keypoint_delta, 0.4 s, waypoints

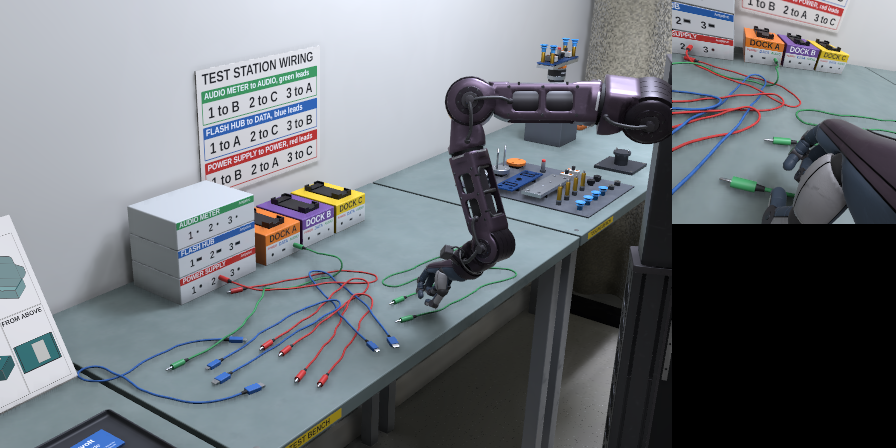R 176 758 1499, -43 89 -14, -30 0 95, 10, tips 14 23 90, 14 56 92, 6 36 62, -8 34 55, -18 33 50. Base. Camera 1642, 0 37 93, 100 -1 0

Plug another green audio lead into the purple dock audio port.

R497495512502501500502501491t501501500i500499499m500500500l500500500 B500500500
